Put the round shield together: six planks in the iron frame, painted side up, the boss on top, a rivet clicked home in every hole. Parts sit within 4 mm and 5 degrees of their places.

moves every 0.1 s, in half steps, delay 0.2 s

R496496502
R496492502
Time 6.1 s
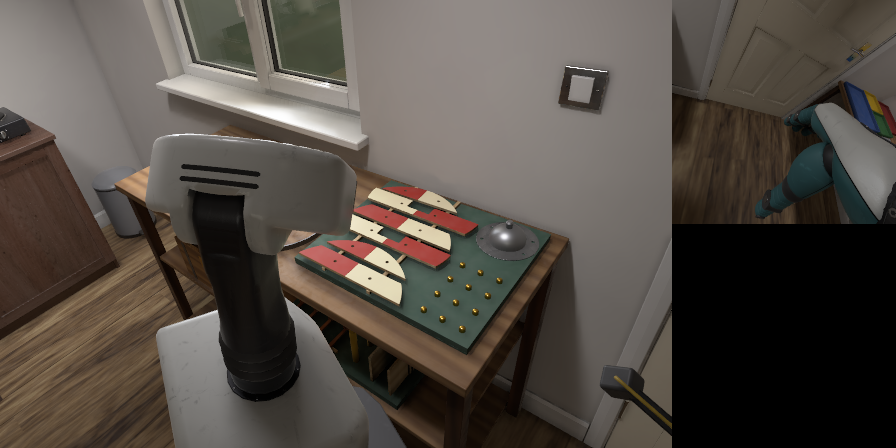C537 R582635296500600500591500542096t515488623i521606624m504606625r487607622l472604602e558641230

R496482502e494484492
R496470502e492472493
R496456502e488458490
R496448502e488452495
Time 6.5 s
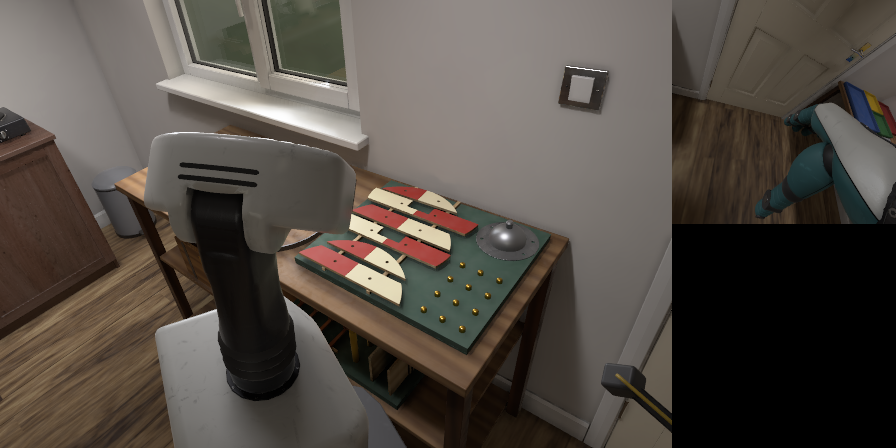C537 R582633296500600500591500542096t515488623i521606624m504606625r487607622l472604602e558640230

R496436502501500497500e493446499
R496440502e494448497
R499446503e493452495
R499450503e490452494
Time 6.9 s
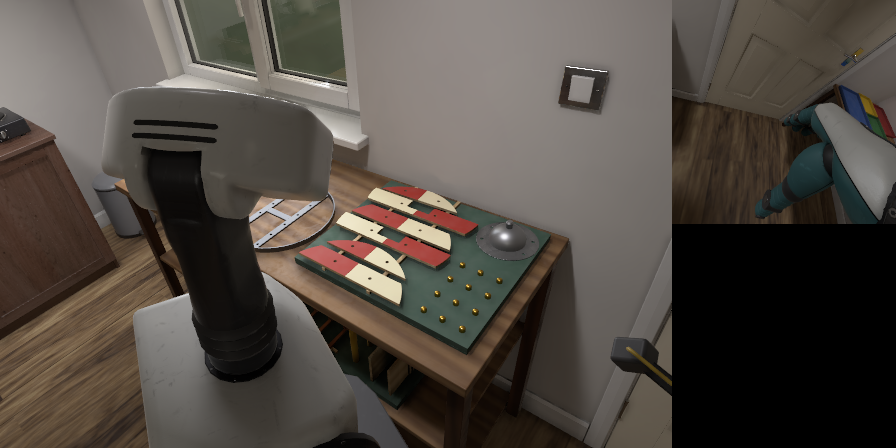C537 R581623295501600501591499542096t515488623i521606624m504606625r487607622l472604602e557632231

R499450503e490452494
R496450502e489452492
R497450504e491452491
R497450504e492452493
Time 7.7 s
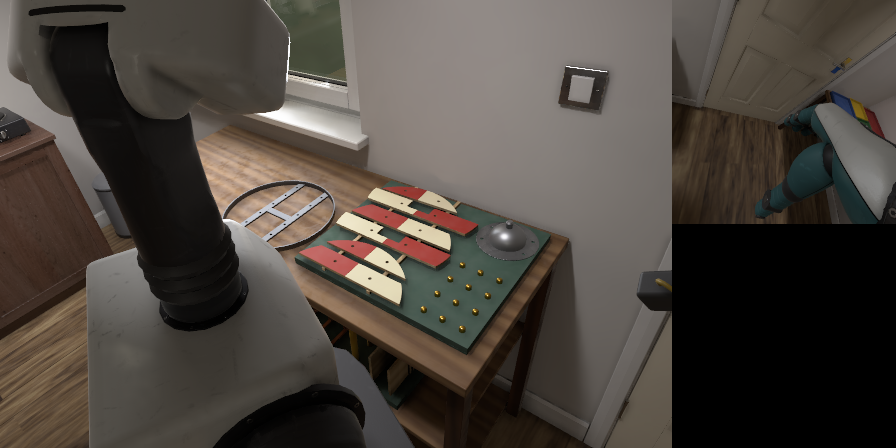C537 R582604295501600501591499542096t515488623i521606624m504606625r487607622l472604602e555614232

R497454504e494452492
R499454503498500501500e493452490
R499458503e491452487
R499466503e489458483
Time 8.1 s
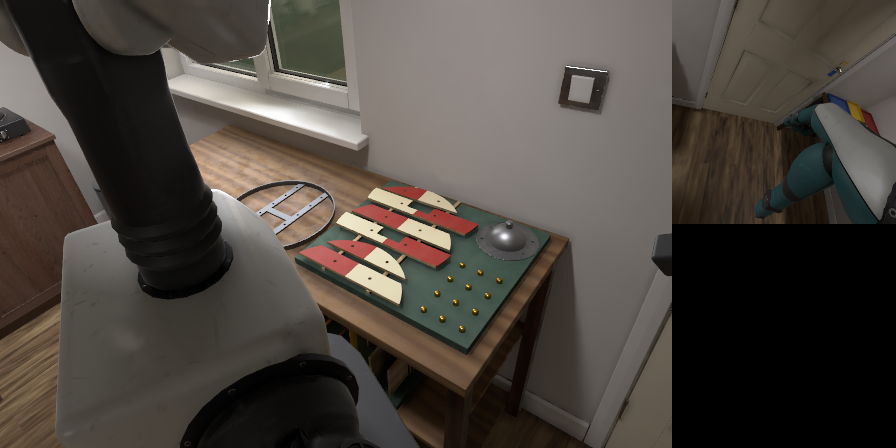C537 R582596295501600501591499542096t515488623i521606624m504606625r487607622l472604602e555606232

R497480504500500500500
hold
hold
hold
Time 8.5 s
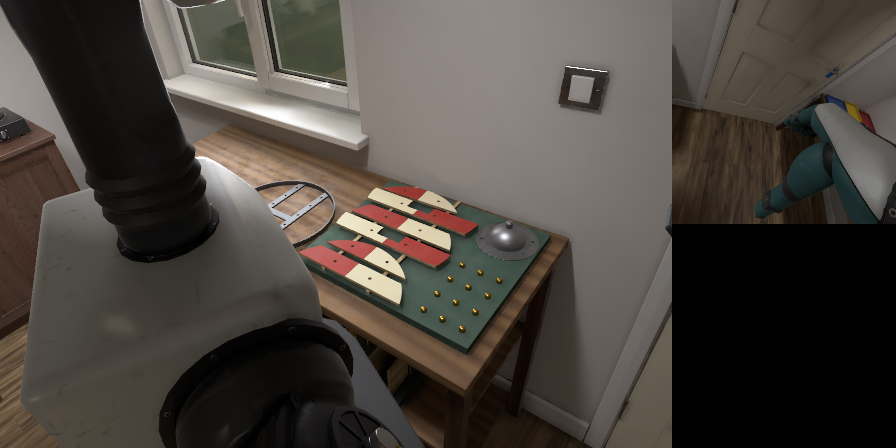C537 R582590295500600500591499542096t515488623i521606624m504606625r487607622l472604602e554599232

hold
hold
hold
Rr500499500
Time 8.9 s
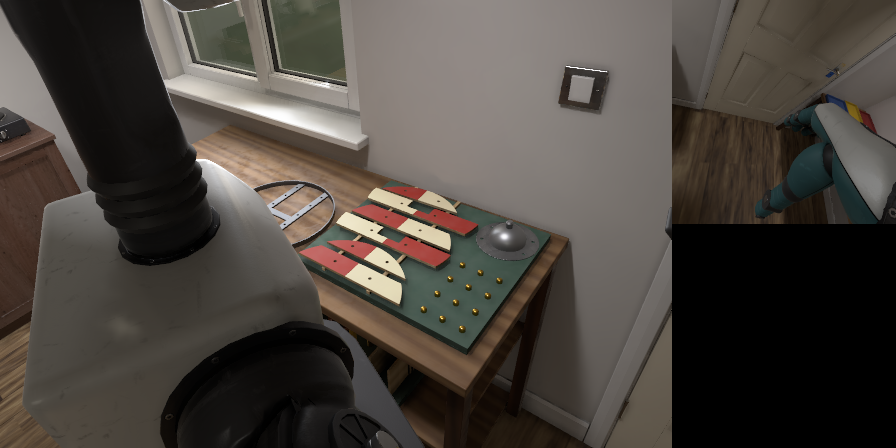C537 R582591295500600500591500542096t515488623i521606624m504606625r487607622l472604602e554599232

Ri501500500m501500500r500480501l501492504
Ri502500500m502500500r501448487l503463506
Ri502500500r502439457l507440486
Rr502461448l506449460
Rr502488463l506477456
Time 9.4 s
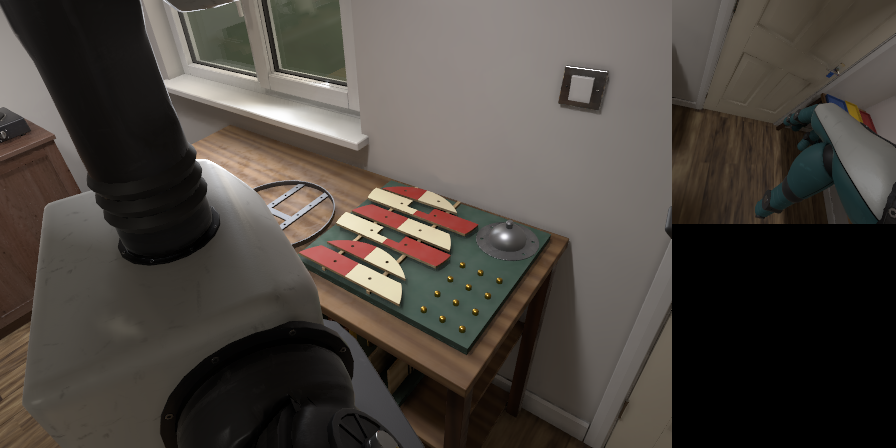C537 R582591295500600501591500542096t515488623i523605624m505606625r488565615l473576609e554599232

Rr501499489l501497473
Rr500500498l500500490
Rr500500498l500500496
B500501503
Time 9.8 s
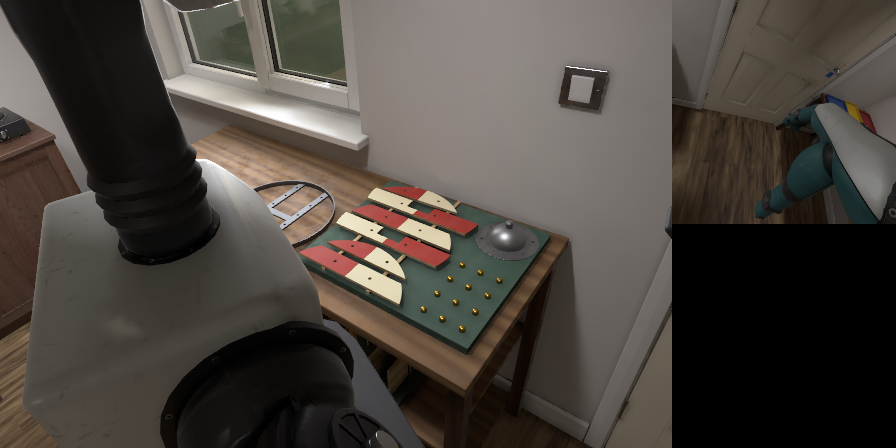C537 R582591295500600500591500542096t515488623i523606624m506606625r490540569l479539562e554599232

Rr500500498 B501502509
B502504516
B503506522
B504509529
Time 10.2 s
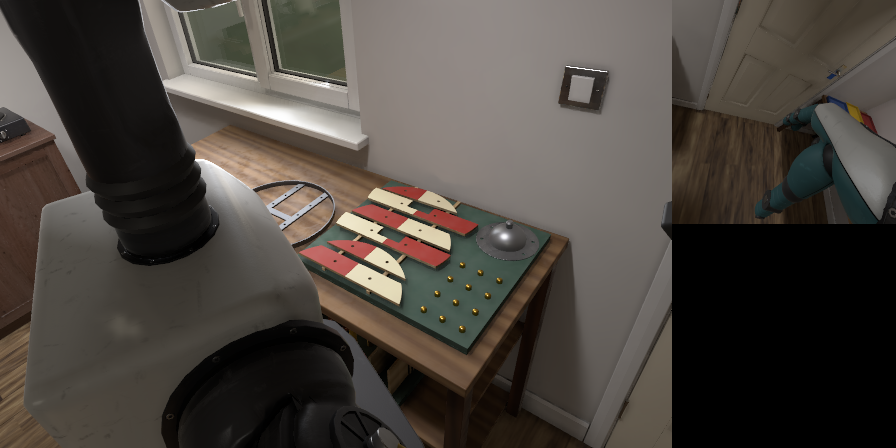C537 R582591298500600501590499543096t515488623i523606624m506606625r490540567l479539560e555599233

B504510536
B505512542
B506513547
B506515553
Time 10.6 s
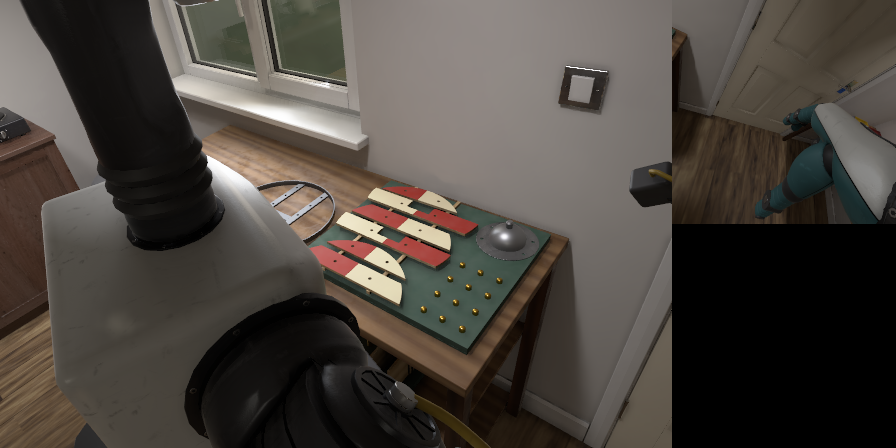C537 R583591312500600501586500551096t515488623i523606624m506606625r490540567l479539560e561599244

B506516559
B507517563
B508519568
B508520571
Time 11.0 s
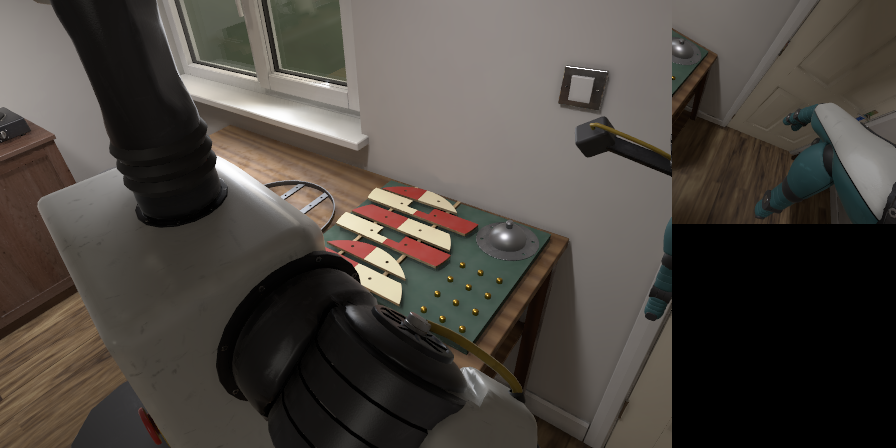C537 R581591337500600501577500564096t515488623i523606624m506606625r490540567l479539560e569599265

B508521576
B508522579
B509523582
B509524583
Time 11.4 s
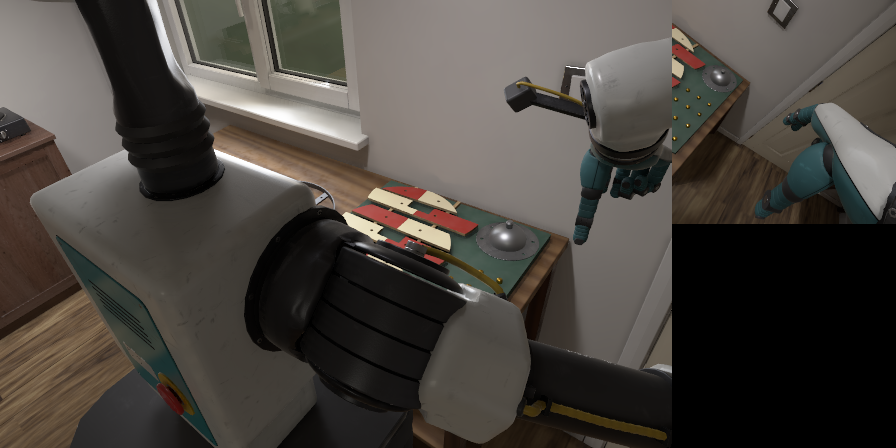C537 R572591370500600500561500579096t515488623i523606624m506606625r490540567l479539560e576599296

B509524586
B509525587
B509525588
B510525588
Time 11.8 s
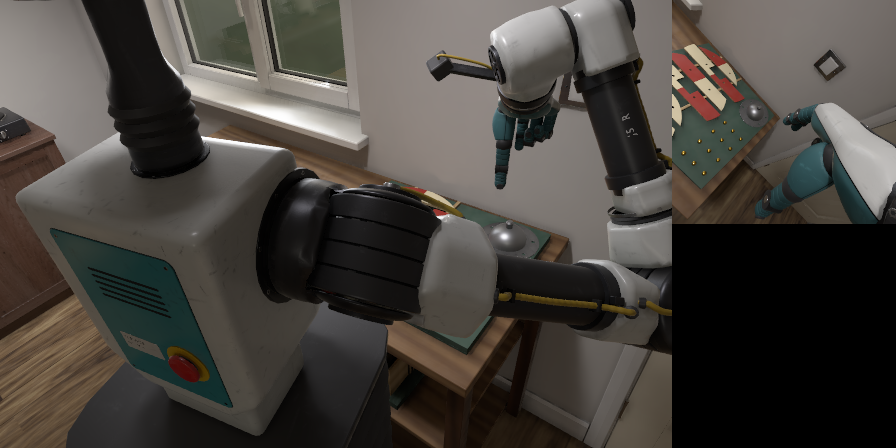C537 R553591404500600500540500592096t515488623i523606624m506606625r490540567l479539560e576599333

B509524588
B509525587
B509524586
B509523583
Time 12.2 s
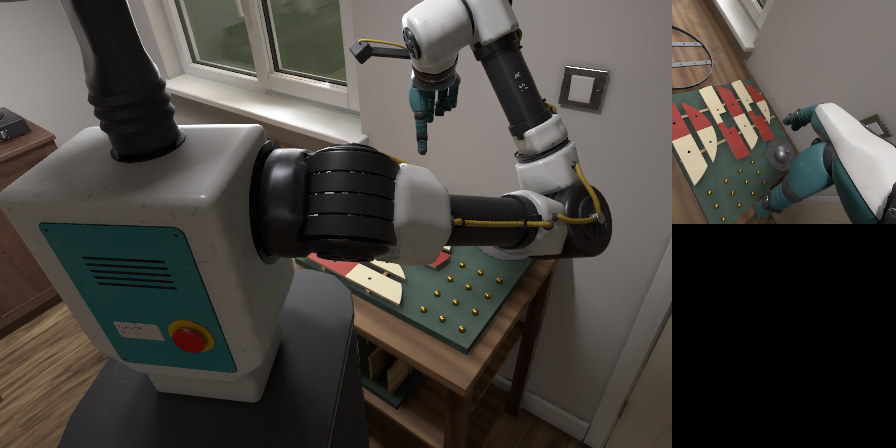C537 R526591433500600500515500599096t515488623i523606624m506606625r490540567l479539560e565599370

B509523581
B508522578
B508521576
B508520572
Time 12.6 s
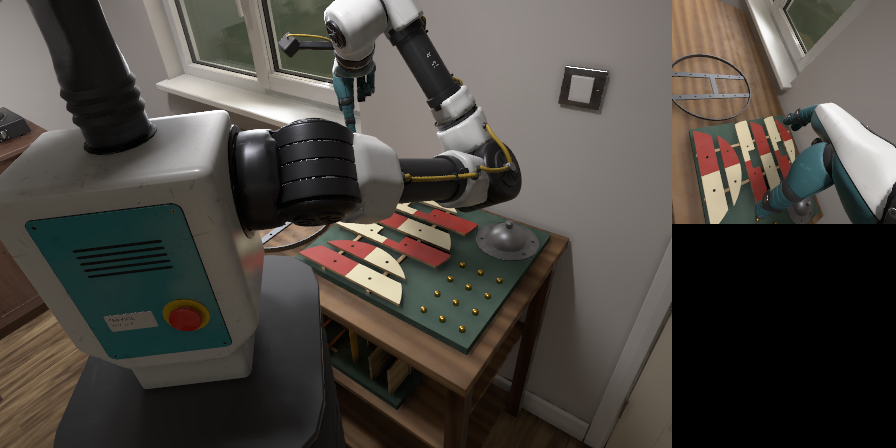C537 R494591454500600500491500600096t515488623i523606624m506606625r490540567l479539560e547599403

B508519567
B507518563
B506516558
B506515553
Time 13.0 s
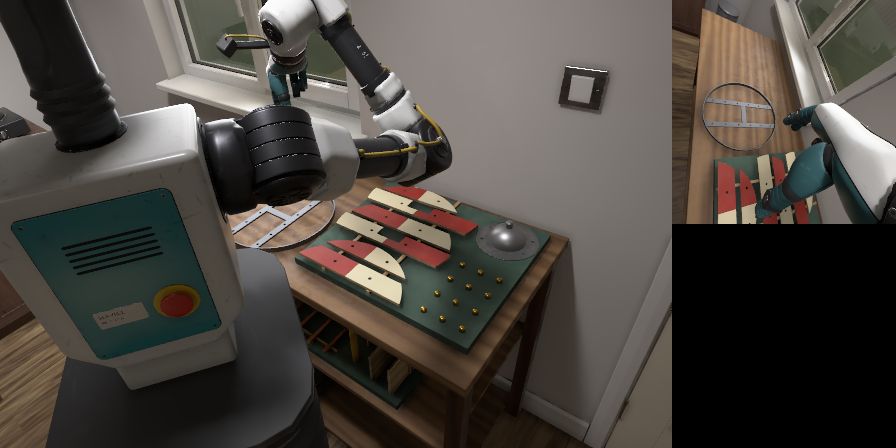C537 R463591465500600500471500596096t515488623i523606624m506606625r490540567l479539560e525599426

B505513547
B505511541
B504509534
B503508528
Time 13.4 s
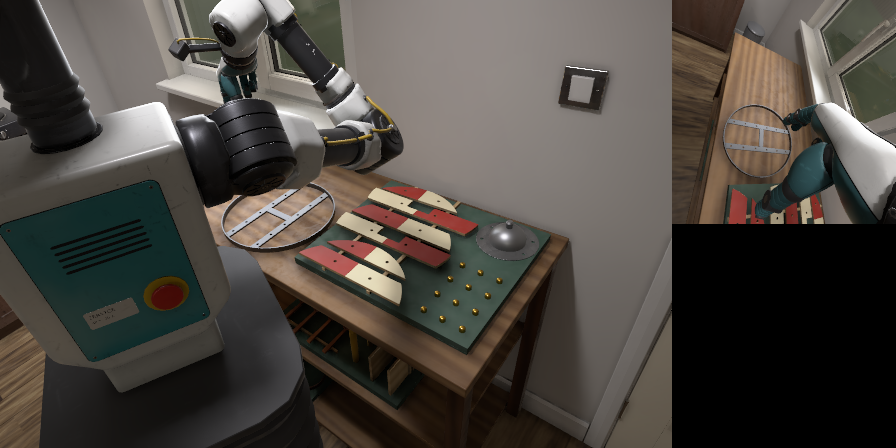C537 R440591468500600500456500590096t515488623i523606624m506606625r490540567l479539560e506599440

B502506522
B502504515
B501502508
hold
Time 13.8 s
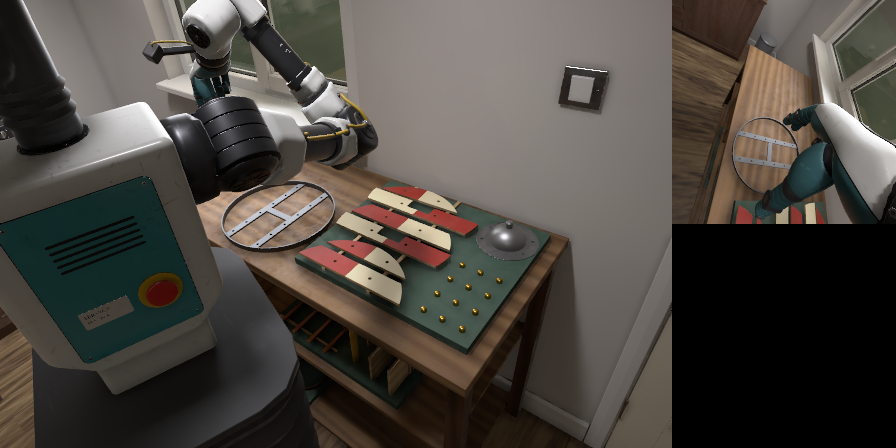C537 R428591469500600500450500586096t515488623i523606624m506606625r490540567l479539560e495599447

hold
hold
hold
hold
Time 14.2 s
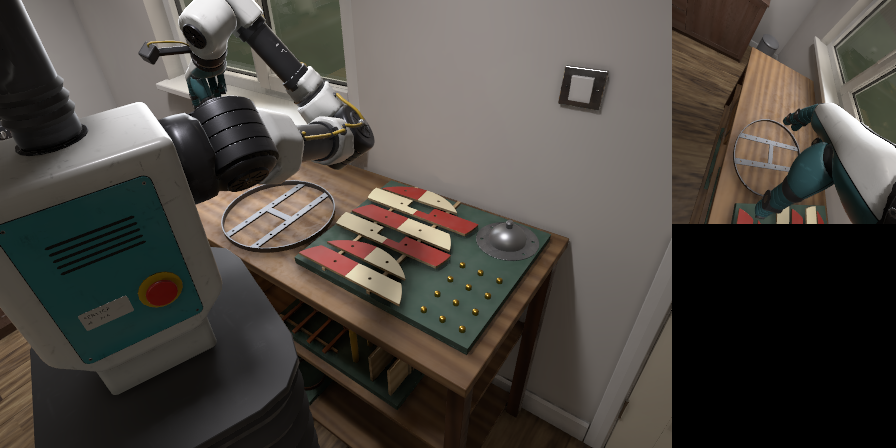C537 R427591469500600500449500586096t515488623i523606624m506606625r490540567l479539560e493599448

hold
hold
R495498496498498501500
R491500491497494504500
R484502488496492505500
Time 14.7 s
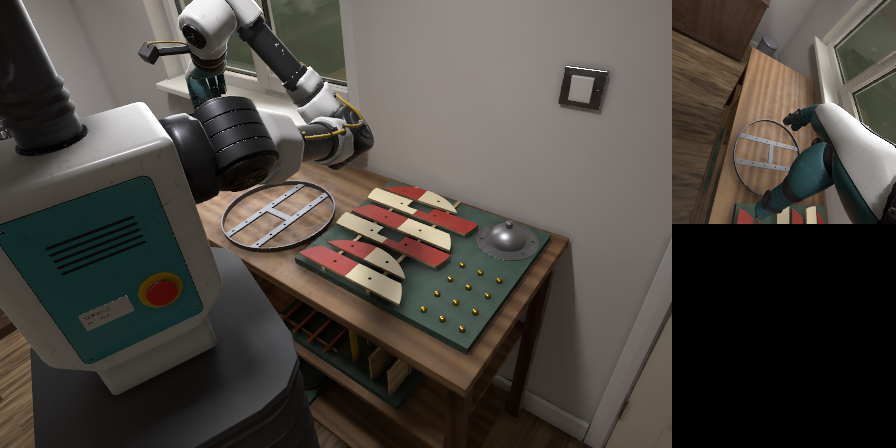C537 R426591469499600500449500586096t515488623i523606624m506606625r490540567l479539560e493599448

R478502484495488507500
R471504479492486511500
R469504476490482515500
R465504469488480516500
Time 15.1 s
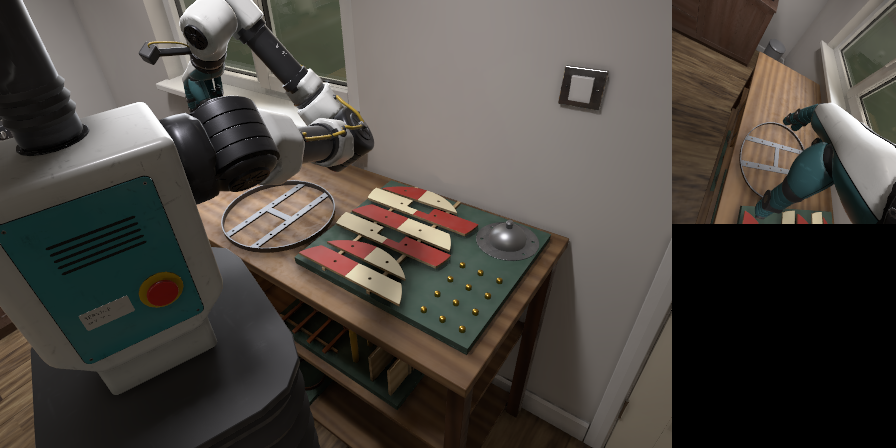C537 R425591467497600498446500584096t515488623i523606624m506606625r490540567l479539560e493600447

R463502465485478519500
R459500461483478523500
R457496457480476526500
R456492451478476530500
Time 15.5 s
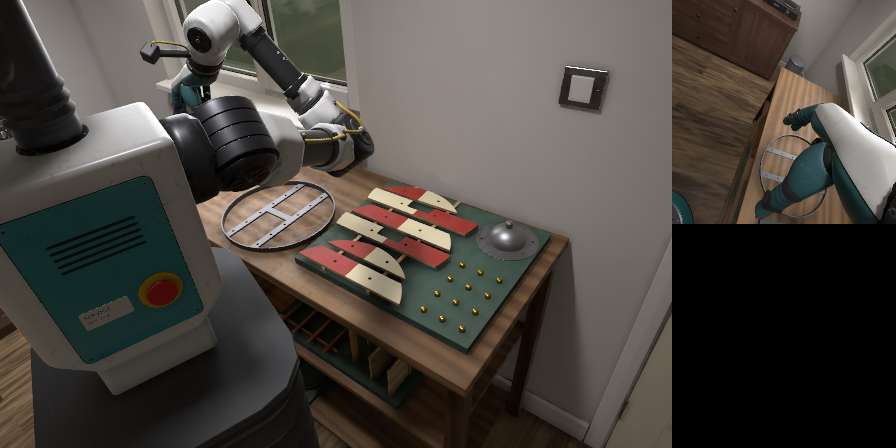C537 R418593462487599489434500575096t515488623i523606624m506606625r490540567l479539560e493603446

R457486448474476532500
R457478446471476536500
R458468447467476540500
R461460448463478545500
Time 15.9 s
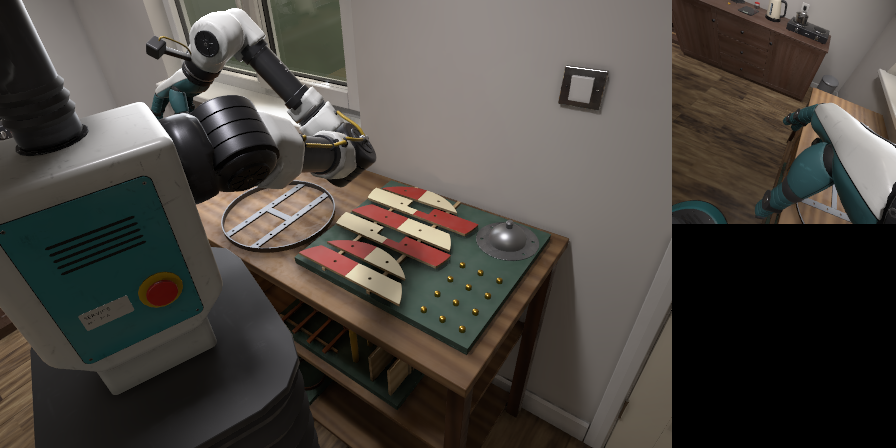C537 R411592454474593474425497566096t515488623i523606624m506606625r490540567l479539560e493607443

R468450453459482547500
R476440463456486549500
R482432475450490551500
R490424490444494552500
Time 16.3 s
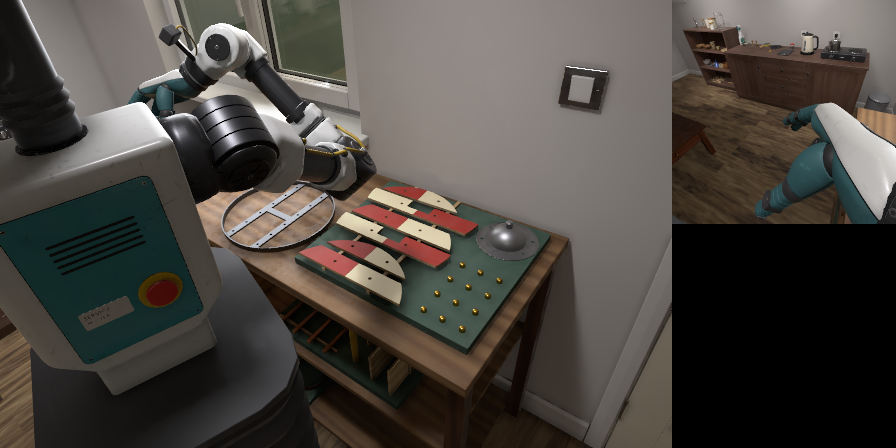C537 R402584442455572447417488554096t515488623i523606624m506606625r490540567l479539560e493612439

R498422508440498553500
R506420528436504554500
R516424548432508555500
R526430566428512552500
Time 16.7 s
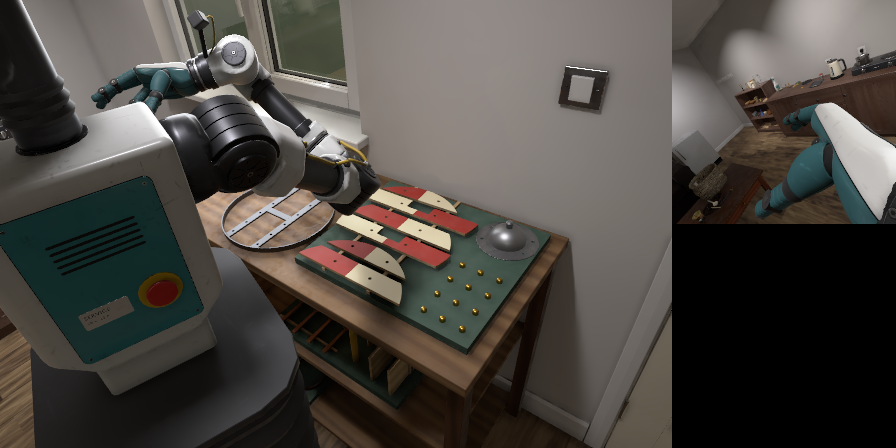C537 R400569439440530426420479556096t515488623i523606624m506606625r490540567l479539560e494617434

R536438580424514552500
R544448590420514550500
R548462594417514549500
R551478600414512546500
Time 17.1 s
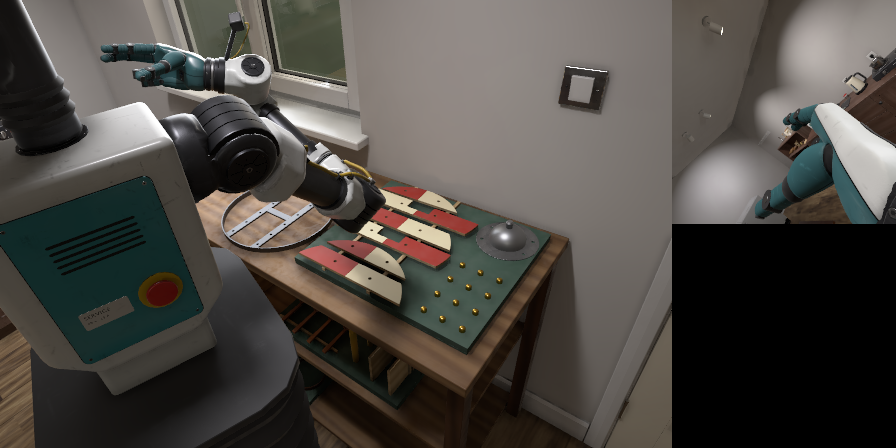C537 R405553451434473430431483571096t515488623i523606624m506606625r490540567l479539560e496623426

R549502601410510544500
R546528603407508538500
R538558600404506533500
R528586594403502527500
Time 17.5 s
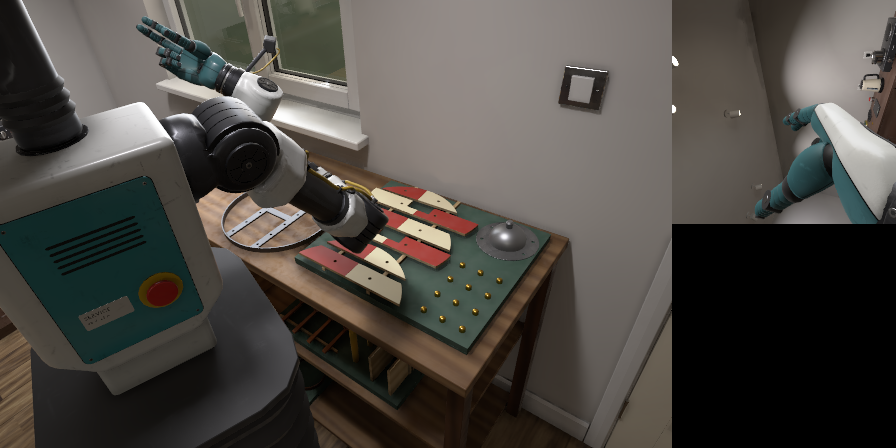C537 R415547472446424465440507579096t515488623i523606624m506606625r490540567l479539560e496628418

R515612583400498521500
R505636572399496515500
R494654560400496508500
R492670552401496501500
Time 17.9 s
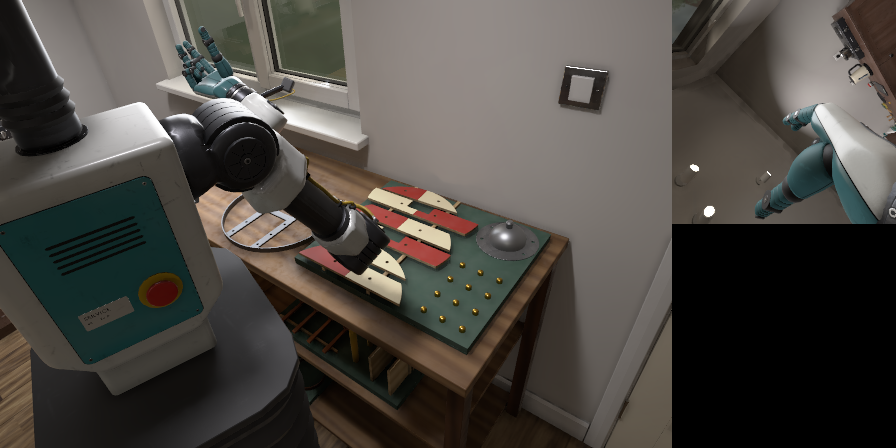C537 R422559490460410514438539568096t515488623i523606624m506606625r490540567l479539560e496633409

R496684548401498494500
R510690544403502488500
R530690539405506483500
R550680530409510478500
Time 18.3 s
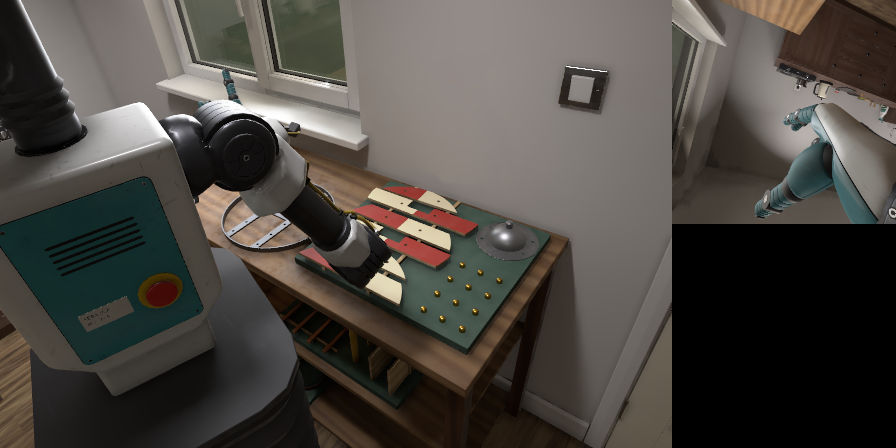C537 R422595505462441571434572524096t515488623i523606624m506606625r490540567l479539560e496635403

R570670517412516475500
R585656502414520475500
R595638488416522474500
R600616474421524474500
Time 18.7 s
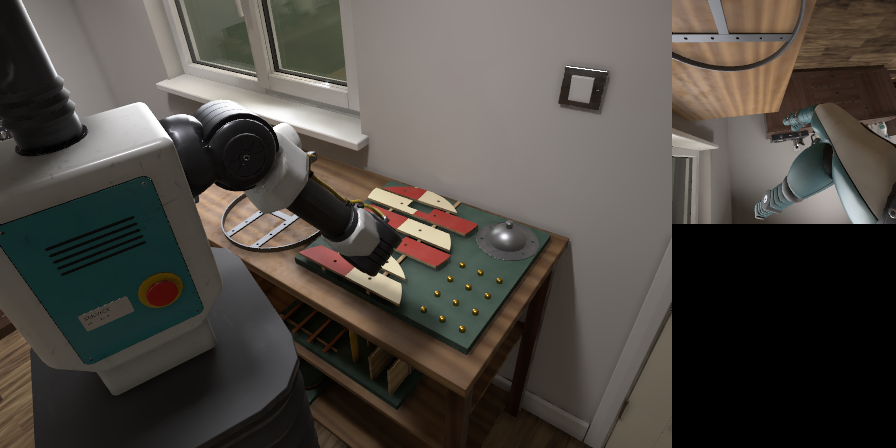C537 R431633512464498593445581480096t515488623i523606624m506606625r490540567l479539560e502630407

R603598463425526474500
R607582454428526475500
R610566448430524476500
R615552443431524478500
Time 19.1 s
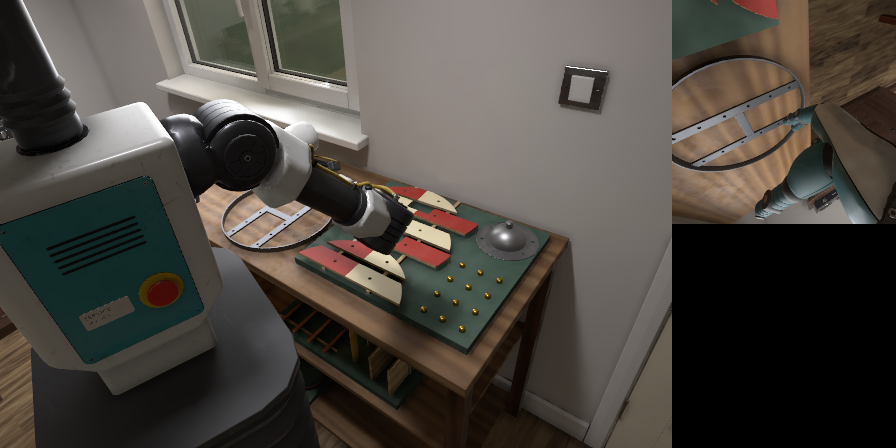C537 R451660508482551584451570447096t515488623i523606624m506606625r490540567l479539560e507623413

R610538443436522482500
R602526445443518487500
R589514450449514493500
R577504457456512498500
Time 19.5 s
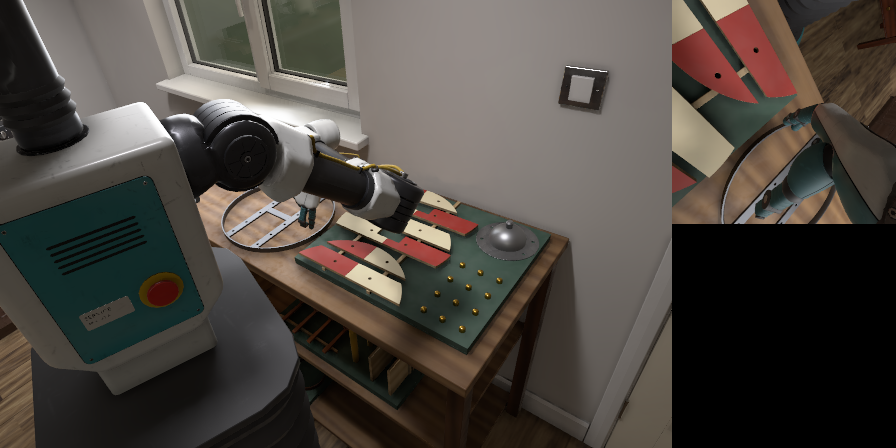C537 R474673497503584554450548428096t515488623i523606624m506606625r490540567l479539560e513615418

R563496464463510504500
R556494468471510504500
R548490470473508505500
R542486473476508506500
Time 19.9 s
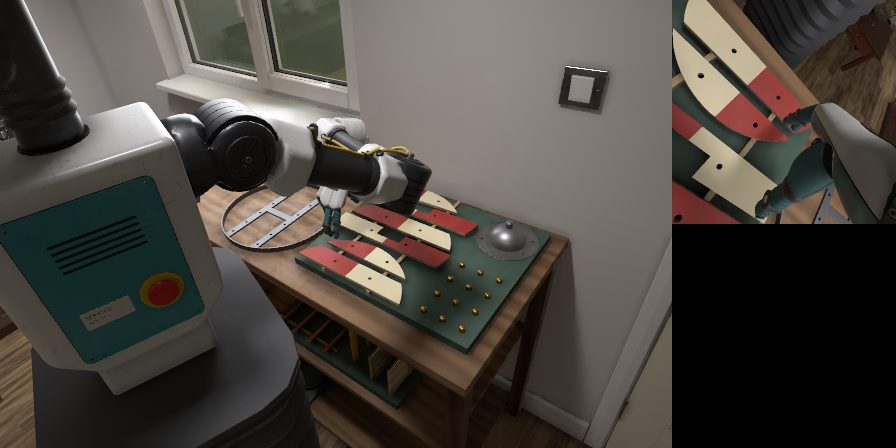C537 R490676487508596526444526421096t515488623i523606624m506606625r490540567l479539560e516609421

R533484478480508509500
R529484482483508507500
R524484485486506508500
R518484488489506506500
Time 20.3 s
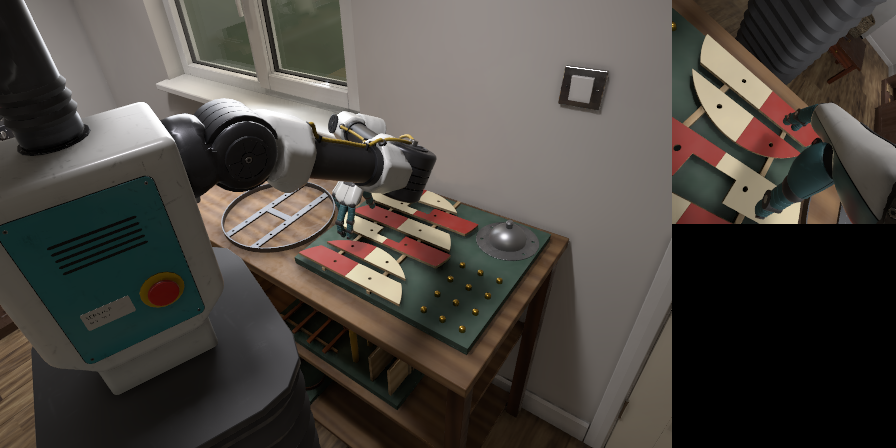C537 R499674482505599510439511421096t515488623i523606624m506606625r490540567l479539560e519604423

R514486488491504505500
R510488490495504503500
R505490493496502502500
R503492496
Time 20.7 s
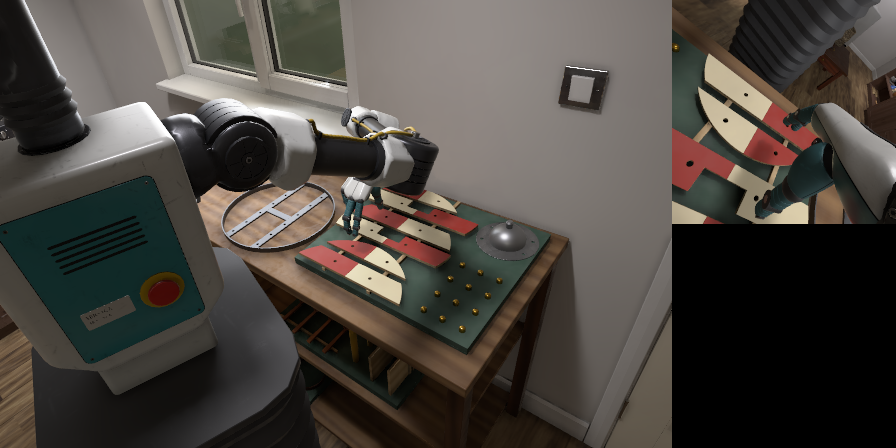C537 R503672479501600502436502423096t515488623i523606624m506606625r490540567l479539560e520601424

hold
hold
hold
hold
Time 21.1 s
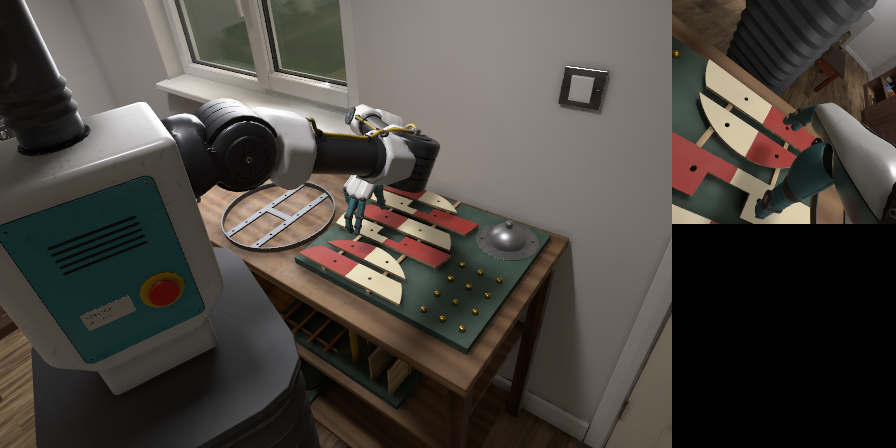C537 R504671479500600500435500424096t515488623i523606624m506606625r490540567l479539560e520600424

hold
R497494495
R495494496
hold
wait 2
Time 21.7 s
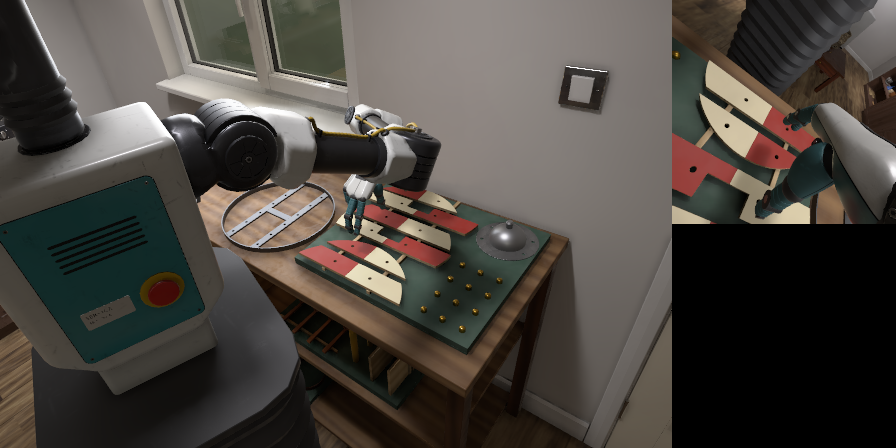C537 R503671478500600500435500424096t515488623i523606624m506606625r490540567l479539560e521600424

R498514479t500506501i500490501m500493500
R497536461t500512501i500485501m500488500
R497562447500502500500t500513501i500487500m500488500
R496572450t500512500i500489500m500488500
R496552466t500511500i501495500m500489500
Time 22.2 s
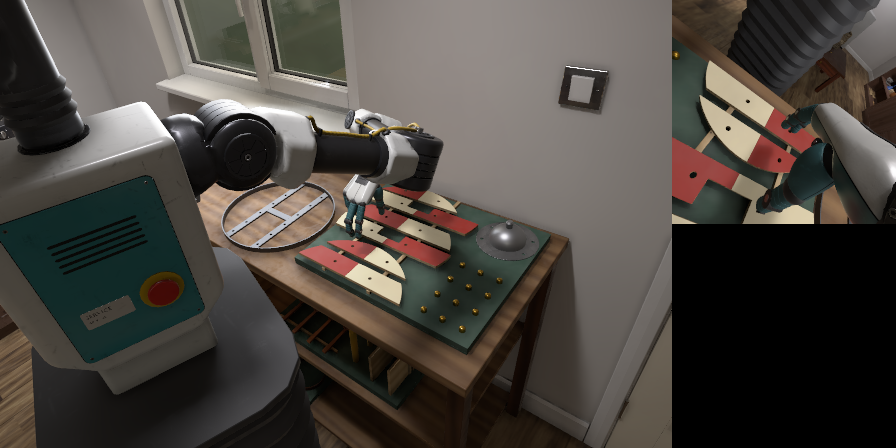C537 R503674475500600500435500424088t515494624i523595626m506599625r490540567l479539560e522599422

R497522486t500506500i501495500m500495500
Rt500501500i501500500
R497496499t500506500i500496500m500498500r500501499
Rt500502500i499499500
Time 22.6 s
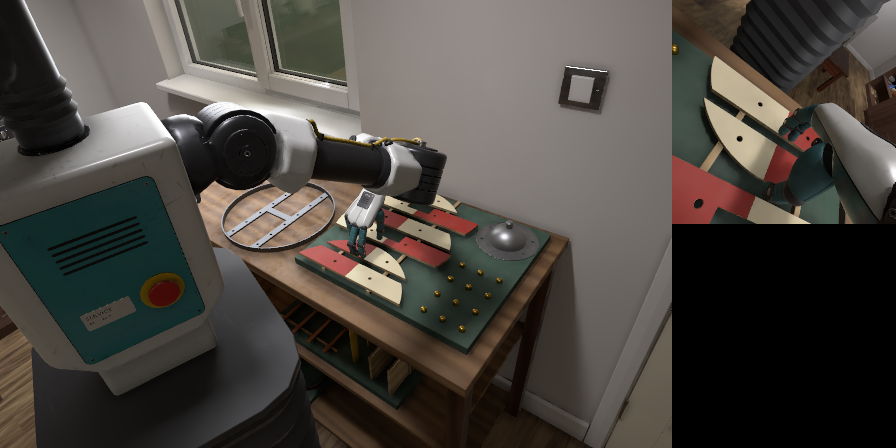C537 R503684469500600500435500424062t515508624i524585625m506586625r490540567l479539560e522603418

R497500499t500505500i499496500m500497500
R498510501498500501500t500499500i500501500m501499500
R498518501
R497524499
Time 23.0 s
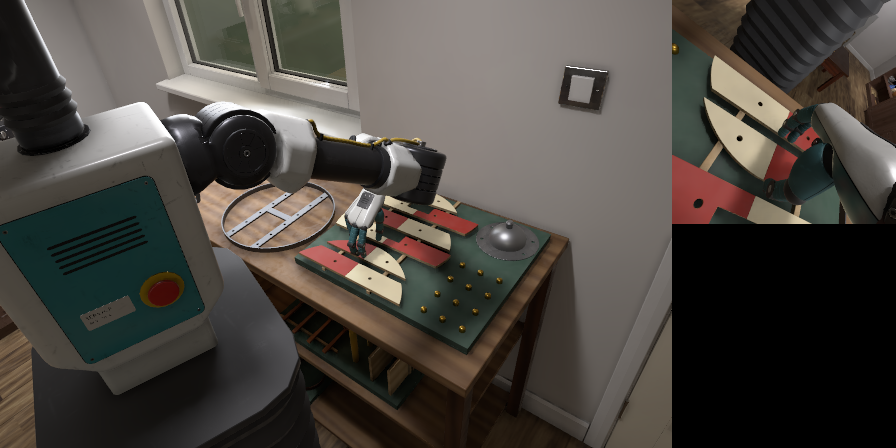C537 R503684469500600500435500424057t515512624i523583625m506584625r490541566l479539560e522604418

R497522499
R497516499
R497508499
hold
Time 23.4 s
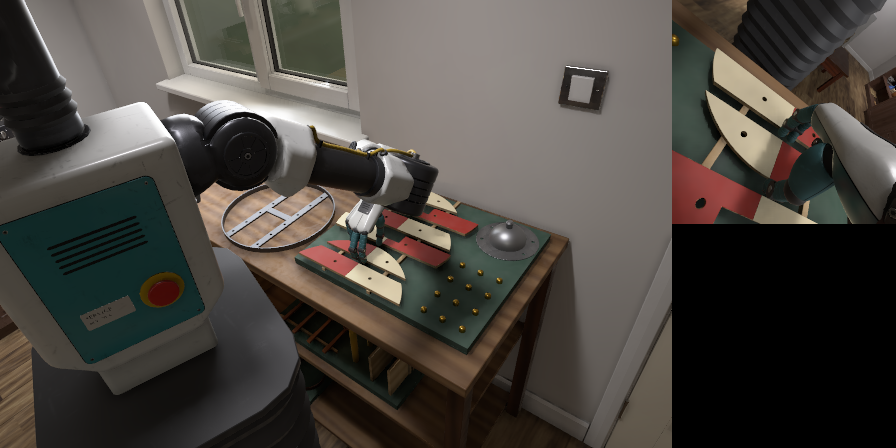C537 R503689469499600499435499424058t515511624i524584625m507583625r490541566l479539560e518609418

hold
R498498496
Rt500505500i500495500m500495500
hold
Ri500495500m500495500
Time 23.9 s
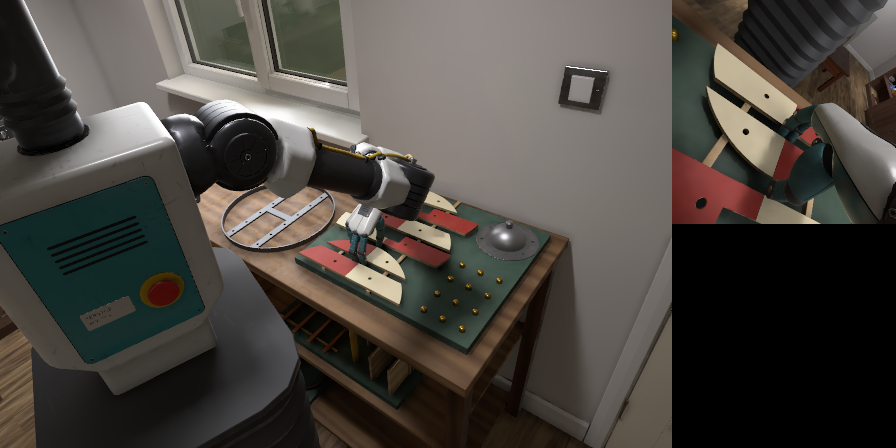C537 R503691469499600499435499424057t515511624i524584625m507583625r490541566l479539560e517611418

Ri500499500m500499500
Rt500510499i499496500m499496499r500500498l500501498
Rt501517498i499493499m499493498r500500497l501500497
Rt501518497i499492499m500492498r500500497l501500497
R497496499t501519497i500491499m500491498r500500497l501501497
Rr500500497l501500498
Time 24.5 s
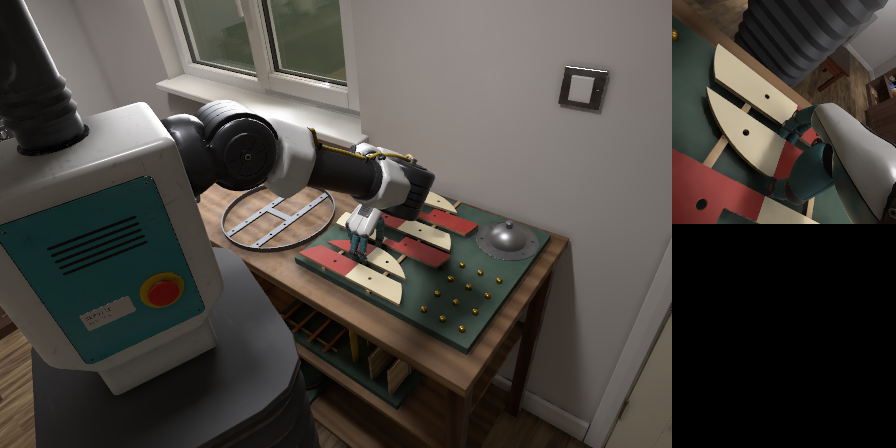C537 R503691469500600499435499424051t515514624i523580625m506580625r490541564l479539558e517611418

Rt501518497r500500497l500500498
Ri499491499r500500497l500500498
hold
R499490498r500501497l500501498
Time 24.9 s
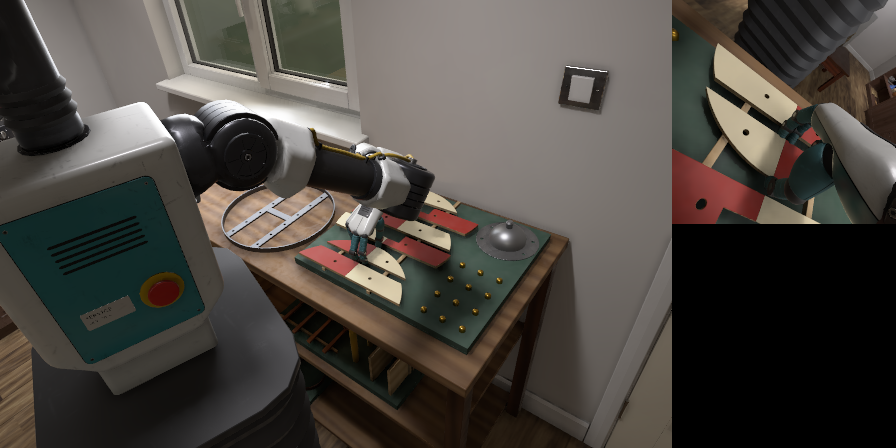C537 R503691469500600499435499424050t515514624i524580625m506580625r490540560l479539555e517611418

R499482498
R499472498
R496466500r499501499l500501499
R492462502502506499500
